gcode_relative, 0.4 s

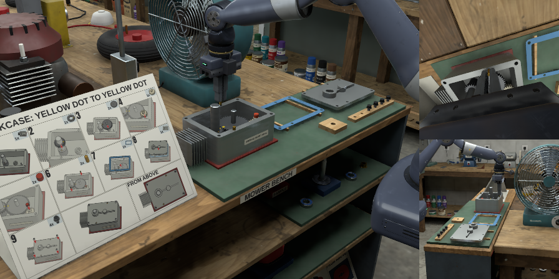R 650 36 125, 1 0 -100, -22 -97 0, 7. Base. Camera -48 1046 653, 52 -71 -48, -81 -59 0

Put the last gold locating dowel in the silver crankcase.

G91 G1 X0.0 Y-0.4 Z-2.6 A0.0 B0.0 C0.0 S0.0
